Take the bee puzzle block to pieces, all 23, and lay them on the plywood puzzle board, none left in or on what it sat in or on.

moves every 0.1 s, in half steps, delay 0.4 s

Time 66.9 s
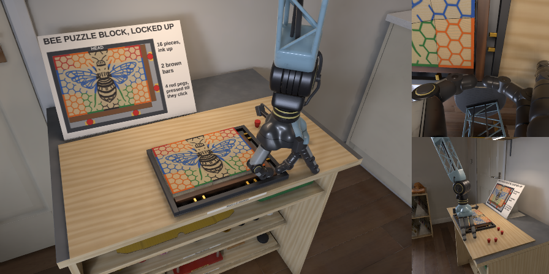C538 R540638394501600501592499540008t500482658i530608670m500513660r470605672e528467340

R514460504
R534462514e514482488
R566476526500500498500
R592490538
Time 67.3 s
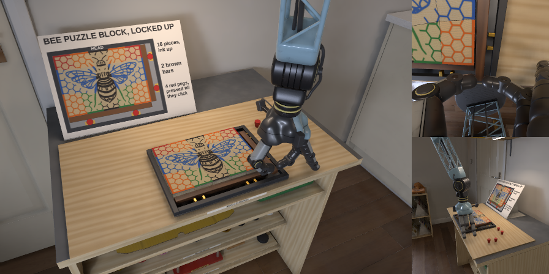C538 R540634394501600501592499540008t500482659i530608670m500513660r470602674e528464337

R604496542500500496500
R604496542
R600496540502500496500t500516489m500477486r500506496
R602498540
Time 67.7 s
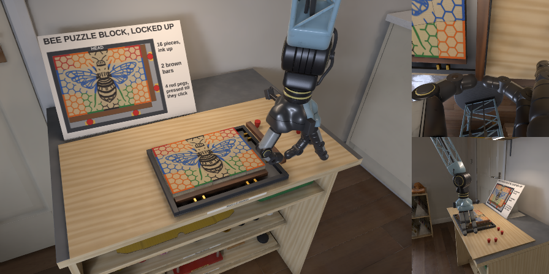C538 R547627396501600501592498540008t500482659i530608670m500513660r470602674e531460335

R604502542502500496500
R602506538
R594518534502500496500
R576530524
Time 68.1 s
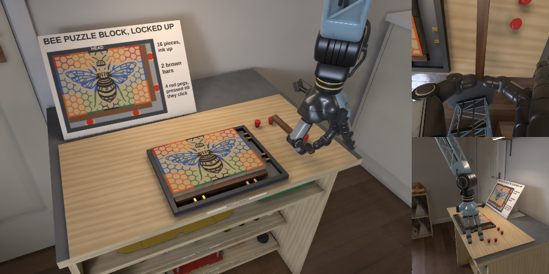C538 R567626405503600501592497540008t500482659i530608670m500513660r470602674e541461345

R544546512e524532546
R516552504e512534538
R502546502
R500530502
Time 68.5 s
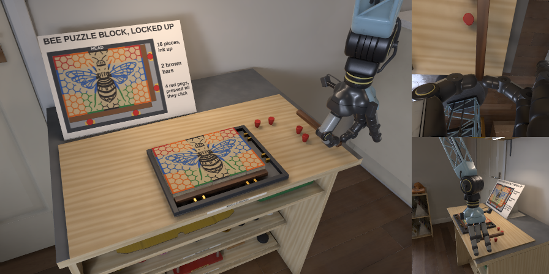C538 R588628413505600502591495540008t500482659i530608670m500513661r470603673e551463354

R500512502
hold
hold
R500500500t500511493m500485491r500503498
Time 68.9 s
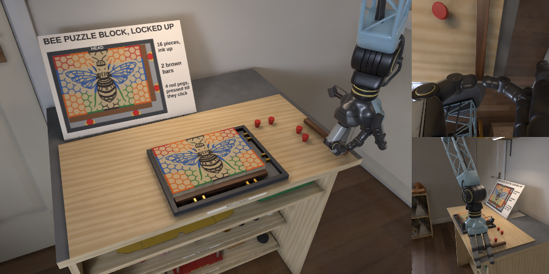C538 R594637415506600502591494540008t500482659i530608670m500513661r470603673e555470363

R500502500t500503498m500496498r500501499
Rt500499500m500501500r500501500
R500502500
Rt500498501m500501500
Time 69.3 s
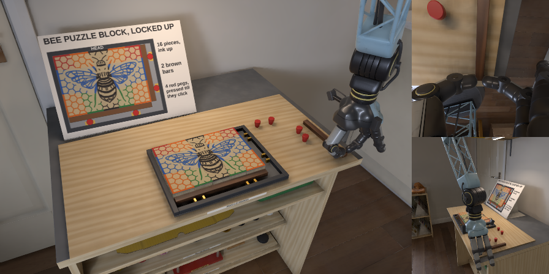C538 R594639415506600503591494540008t500482659i530608670m500513661r470603673e555471364

R500498500t500498500i500502499m500503500r500504497
R500480502t500496500i500508494m500505500r500511493
R498460502t500493499m500508499r500514491
R488444500t500491500m500510500r500515489
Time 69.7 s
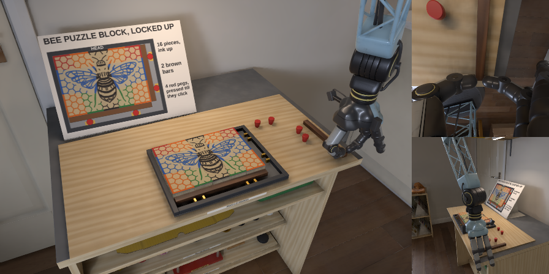C538 R594639415506600503592494540008t500482658i530608670m500514661r470602674e555471364

R470444496500500502500t500489501i500513489m500511500r500511491
R436462492498500504500t500489501m500511500r500508493
R404484488496500506500t500489502m500511501r500504496
R388496486496500506500t500493501r500505496
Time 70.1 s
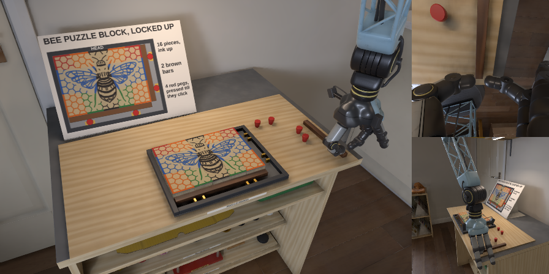C538 R594636415506600503592494540017t500478658i530611668m500518660r470612668e555469362

R386496486496500506500i500507494
R388496482498500506500t500498500
R386500480498500506500i500505496
R384504480498500508500i500502498e452504468
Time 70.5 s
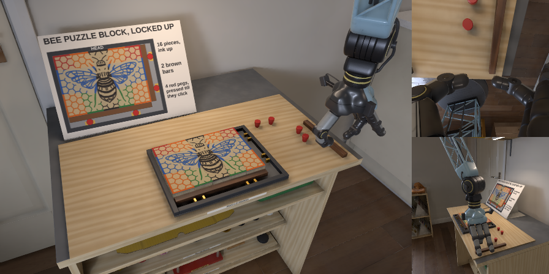C538 R582628414503600502592496540042t500467659i530618663m500531661r470620661e549464353

R380504482496500508500i500501499e452508470
R384502482496500508500e458508472
R390500484498500508500
R394500482498500508500
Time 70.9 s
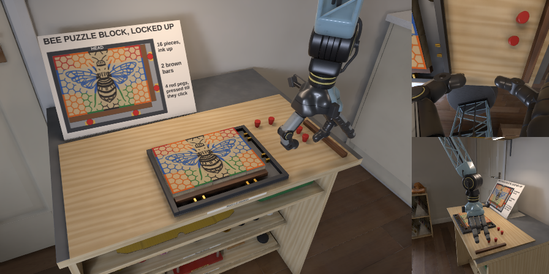C538 R559627410500600500592500539050t500463659i530624658m500535661r470625657e539464346

R388500482496500508500
R384502480496498506500
R384502478498498506500
R386502478498500508500
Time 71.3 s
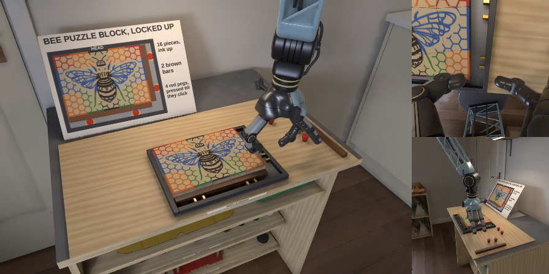C538 R536628406495600498592505539050t500462660i530625657m500536661r470625657e530465340

R390500484498500508500
R412510490498500506500
R436520494498500504500
R470528500
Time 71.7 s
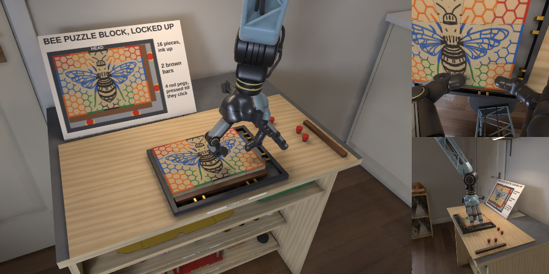C538 R513628402491600496591510540050t500462660i530625657m500536661r470625657e522468334

R494526502
R514516504e502508512
R526508506r500499501e512500514
R534506510i500499501e522496522
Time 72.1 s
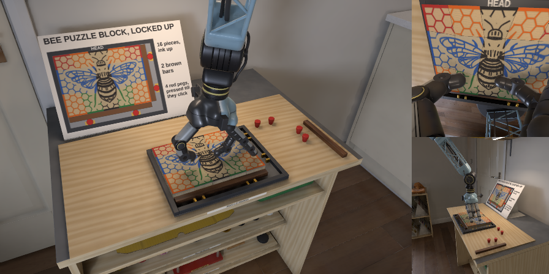C538 R495630399488599494591513539050t500462660i530625657m500536661r470625657e516471331

R536504512r500498502e526494526
R526500506e522492520
R516496502i500499501e518490512
R518486500r500497503e516486504
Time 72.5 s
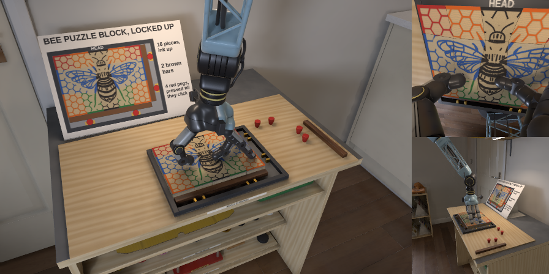C538 R495633400489599495591512539050t500462660i530626655m500536661r470626655e515474332

R532478504500502500500r500497502e516482498
R564480512504504494500i500498501r500499501
R590490516504504488500i500499501r500501499
R606500516504504486500
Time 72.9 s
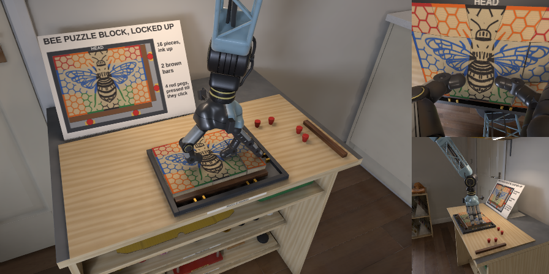C538 R500632401488599495591513540050t500462660i530626656m500536661r470626656e517473334

R606502516506504486500
R590502512506504488500r500502498
R566500512504502490500
R534502506
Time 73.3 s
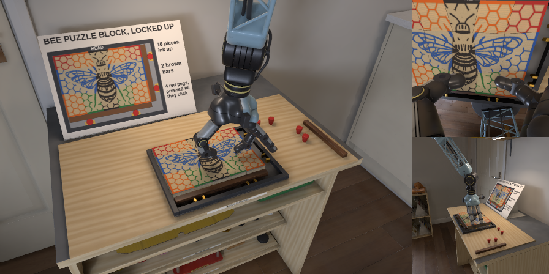C538 R512629403492600497592509538050t500462660i530624657m500536661r470625657e520469334

R512502502500500496500
hold
hold
R486494496500500502500
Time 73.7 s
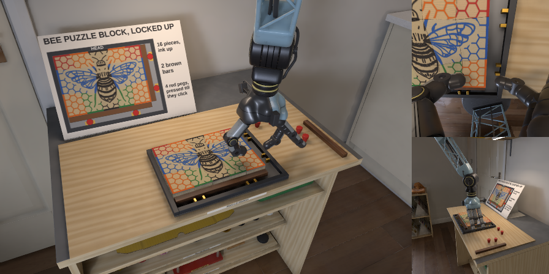C538 R530630406499600501593501536050t500462660i530625657m500536661r470623659e523468336

R466488492500500504500
R438488488500498508500
R416492486500496510500
R404498482502496512500e488498480
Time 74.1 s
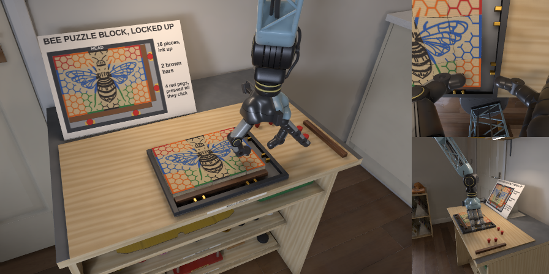C538 R531630407501600501593499536050t500462660i530625657m500536661r470623659e522469336

R402500478502498514500e488498482
R400502476500498514500
R404500480500498514500
R424506482500498512500
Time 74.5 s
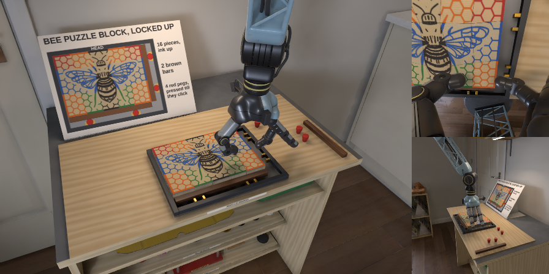C538 R520628405496600501593503537050t500462660i530625657m500536661r470623659e522467333

R450512484500498508500
R480524494
R498528500
R516522504500500502500
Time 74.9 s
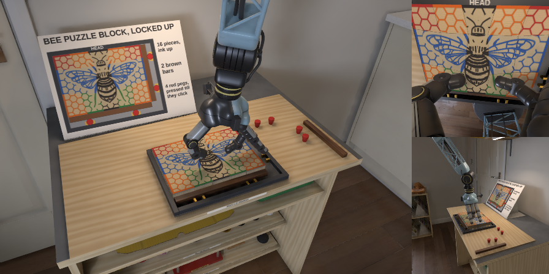C538 R500628400488599501592511538050t500462660i530625657m500536661r470623659e518468330

R528512508r500502499
R536508510r500501499
R536506512r500501499
R526500506i500502498r500496503
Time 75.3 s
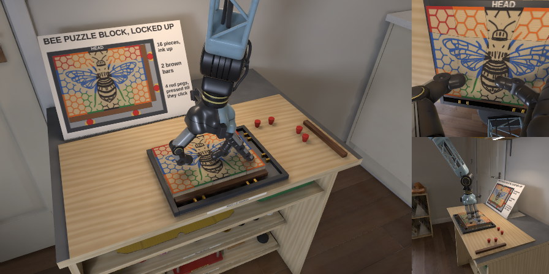C538 R494632398485599501591514539050t500462660i530625657m500536661r470625657e517470331

R516494502r500495505
R520482502498500502500r500494506
R534476504500502498500i500499500
R562482512500502492500r500498501
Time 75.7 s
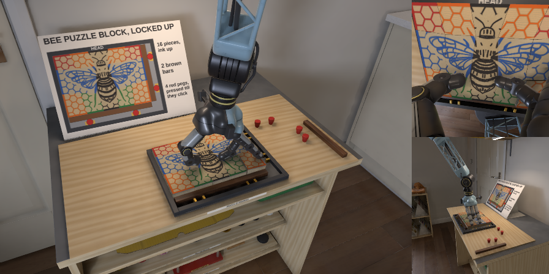C538 R500633400486599501591512539050t500462660i530625657m500536661r470629652e519470333

R586496518500504488500i500501499r500500499e500502502
R604504522498504484500i500503497r500502498e494512508
R602504518498504482500i500503497r500503497e494512510
R586500514498504484500i500504496r500503497e496508508
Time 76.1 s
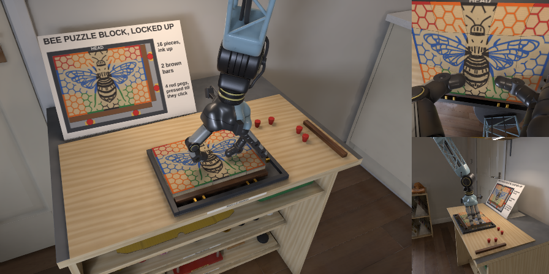C538 R504630401486599501591513539050t500462660i530625657m500536661r470624658e522467334

R566502510500502488500r500505496e496508506
R538502506500502492500r500503497
hold
Rr500505496
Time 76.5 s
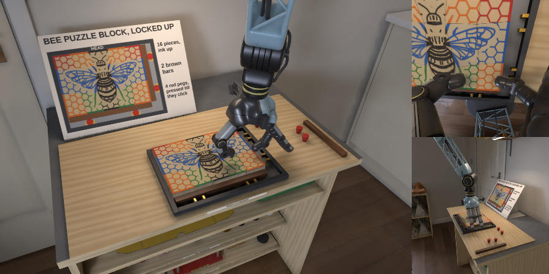C538 R523630404495600501593504537050t500462660i530621660m500536661r470621661e522468335

Rr500503497
hold
R490496498500500502500r500505496
R476490496500498504500r500503497
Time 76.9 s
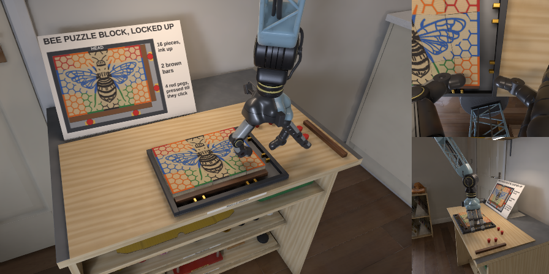C538 R532630406501600501594499535050t500462660i530621660m500536661r470620661e522469336

R452486492500498506500
R426490486500498508500r500505496
R406496480500496512500r500505496
R398498476502496514500
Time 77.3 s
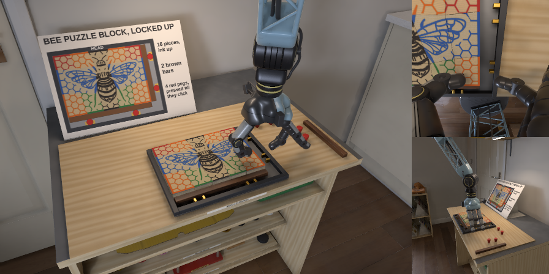C538 R532630406501600501594499535050t500462660i530621660m500536661r470619662e522469336

R400498478502496514500r500503497
R404500480500498514500
R418504486500498512500
R438512490500498510500
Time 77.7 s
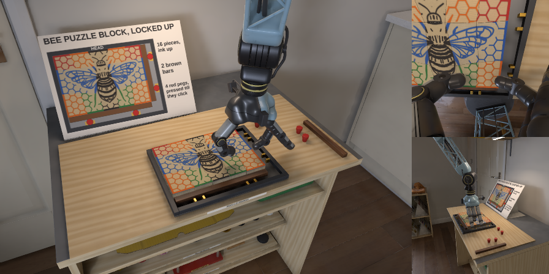C538 R518628403495600501593504537050t500462660i530622660m500536661r470621660e521467332

R462520492
R484530498500500504500
R502528502
R520518506i500506495e506508518
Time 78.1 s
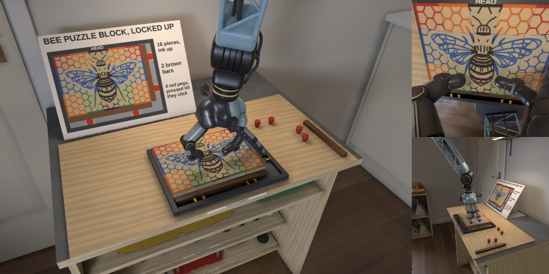C538 R499628399487599501591512539050t500462660i530621660m500536661r470624657e519467330

R530512508
R536508510i500506495r500497503
R530504510i500501499r500495505
R518498506i500498502
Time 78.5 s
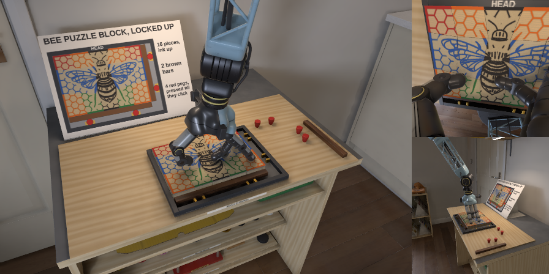C538 R494632398485599501591513539050t500462660i530622659m500536661r470627655e517470331

R514492502r500493507
R522482504498500502500r500495505
R548482510498502496500
R578488518500504490500r500498502
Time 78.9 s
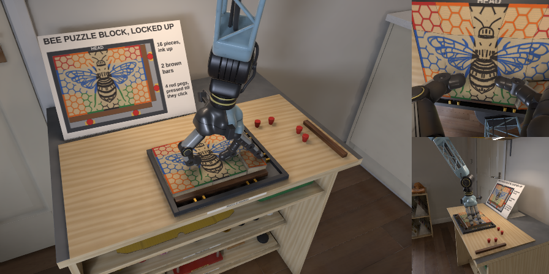C538 R500633400486599502591512539050t500462660i530628653m500536661r470629652e518470333

R600498522500504486500r500500499
R608502524498504484500
R596502520498504484500r500502498
R574498516498504486500r500503497
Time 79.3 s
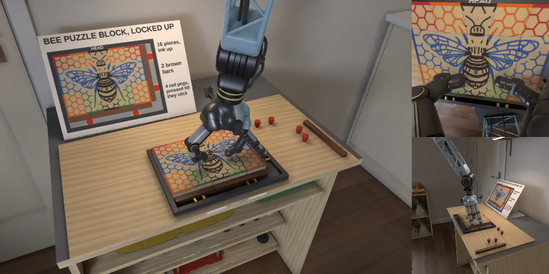C538 R505630401487599501591511539050t500462660i530625657m500536661r470624658e521468333

R548496508r500503497
R522498504500500496500r500505496
hold
Rr500505496
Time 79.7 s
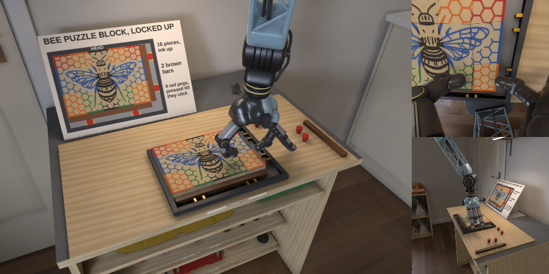C538 R525630406497600501593503536050t500462660i530625657m500536661r470620661e522469336

Rr500504496
R498498500r500502498
R484494496
R466488492498500504500
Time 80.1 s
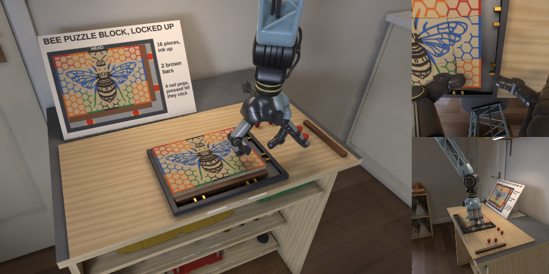C538 R531630407500600500593500536050t500462660i530625657m500536661r470622660e523469337

R436488484498498508500e486496478
R416492480496496510500e482500478
R402502478496496510500e480506482
R404506480496496510500
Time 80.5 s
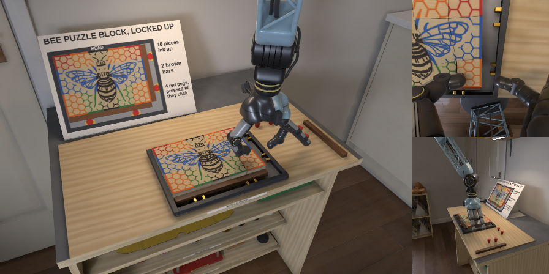C538 R530630407500600501593499536050t500462660i530625657m500536661r470625657e522469336

R406506480496496512500
R408504478496496512500
R426508482496498510500
R452518488
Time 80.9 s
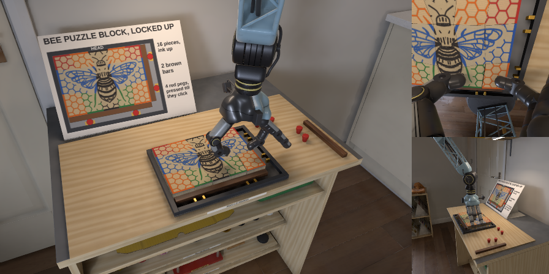C538 R515628403495600498593505537050t500462660i530625657m500536661r470625657e519469332

R476528496498500504500
R494534500
R512522506i500499501
R524516508i500498502
